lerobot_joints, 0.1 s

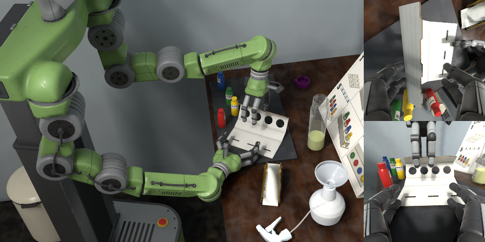R joints -16 -22 63 31 108 -63 1, 502 135 38, 32 93 -17, 95 -32 0, 100, tips 18 -58 146, 18 58 146, -18 57 147, -18 -59 147. L joints 12 3 74 25 66 -140 116, 539 242 82, -8 -23 -97, -32 -92 24, 74, tips 18 45 147, 18 -45 146, -18 -45 147, -18 45 147. Torso joints 632. Base. Camera 675 -1068 1358, -21 68 -70, 98 19 -11
{"right_j1.pos": -16.1, "right_j2.pos": -22.0, "right_j3.pos": 63.2, "right_j4.pos": 30.9, "right_j5.pos": 108.2, "right_j6.pos": -63.1, "right_j7.pos": 1.5, "right_grip.pos": 79, "right_thumb_x.pos": 18.4, "right_thumb_y.pos": -57.6, "right_thumb_z.pos": 146.2, "right_index_x.pos": 18.4, "right_index_y.pos": 58.1, "right_index_z.pos": 146.4, "right_middle_x.pos": -18.4, "right_middle_y.pos": 57.3, "right_middle_z.pos": 147.0, "right_ring_x.pos": -18.4, "right_ring_y.pos": -58.9, "right_ring_z.pos": 146.7, "left_j1.pos": 12.0, "left_j2.pos": 3.4, "left_j3.pos": 73.8, "left_j4.pos": 24.9, "left_j5.pos": 66.5, "left_j6.pos": -139.9, "left_j7.pos": 116.1, "left_grip.pos": 59, "left_thumb_x.pos": 18.4, "left_thumb_y.pos": 44.9, "left_thumb_z.pos": 146.7, "left_index_x.pos": 18.4, "left_index_y.pos": -45.5, "left_index_z.pos": 146.4, "left_middle_x.pos": -18.4, "left_middle_y.pos": -45.5, "left_middle_z.pos": 146.7, "left_ring_x.pos": -18.4, "left_ring_y.pos": 45.4, "left_ring_z.pos": 146.8, "t1.pos": 632.1, "forward.pos": 0.0, "left.pos": 0.0, "turn_left.pos": 0.0}

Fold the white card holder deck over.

{"right_j1.pos": -16.2, "right_j2.pos": -20.3, "right_j3.pos": 60.7, "right_j4.pos": 29.9, "right_j5.pos": 108.9, "right_j6.pos": -62.9, "right_j7.pos": -0.4, "right_grip.pos": 79, "right_thumb_x.pos": 18.4, "right_thumb_y.pos": -57.6, "right_thumb_z.pos": 146.2, "right_index_x.pos": 18.4, "right_index_y.pos": 57.9, "right_index_z.pos": 146.3, "right_middle_x.pos": -18.4, "right_middle_y.pos": 57.7, "right_middle_z.pos": 147.0, "right_ring_x.pos": -18.4, "right_ring_y.pos": -57.9, "right_ring_z.pos": 147.0, "left_j1.pos": 12.0, "left_j2.pos": 4.0, "left_j3.pos": 73.1, "left_j4.pos": 24.7, "left_j5.pos": 66.3, "left_j6.pos": -139.7, "left_j7.pos": 115.9, "left_grip.pos": 59, "left_thumb_x.pos": 18.4, "left_thumb_y.pos": 44.6, "left_thumb_z.pos": 146.9, "left_index_x.pos": 18.4, "left_index_y.pos": -45.2, "left_index_z.pos": 146.4, "left_middle_x.pos": -18.4, "left_middle_y.pos": -45.1, "left_middle_z.pos": 146.7, "left_ring_x.pos": -18.4, "left_ring_y.pos": 45.8, "left_ring_z.pos": 146.5, "t1.pos": 631.8, "forward.pos": 0.0, "left.pos": 0.0, "turn_left.pos": 0.0}
